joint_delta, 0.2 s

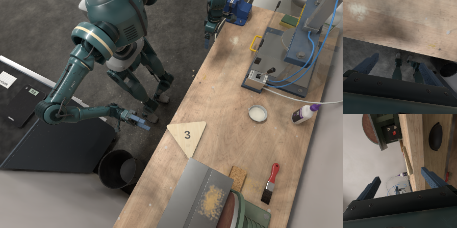R joints 45 88 -120 123 -83 -77 -124, 333 -378 928, 100 4 0, 0 0 -100, 110. L joints 99 46 -96 108 -84 89 -119, 440 189 1027, 0 0 -100, 0 -100 0, 110. Torso joints 431. Camera 633 -510 1752, -24 28 -93, 88 47 -8

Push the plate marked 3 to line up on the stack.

R500504501501498501503500
